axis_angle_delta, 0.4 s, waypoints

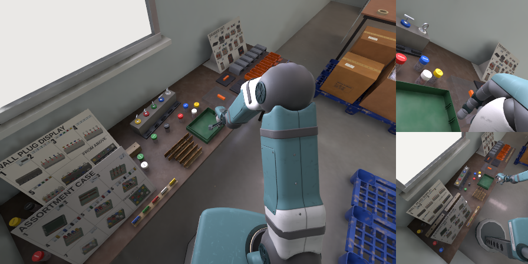R 597 210 188, 14 5 -99, 93 33 15, 20, tips 16 22 125, 15 72 126, 7 43 74. Base. Camera 11 188 910, 56 12 -82, 21 -98 0

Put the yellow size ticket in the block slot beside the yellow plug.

position: -13.4 7.6 -4.4; rotation: -0.05 0.08 1.00 13.8; gripper: 0.8; thumb: 0.0 0.8 0.0; index: 0.0 -0.7 0.0; middle: -0.1 0.0 0.0
base: 0.0 0.0 0.0
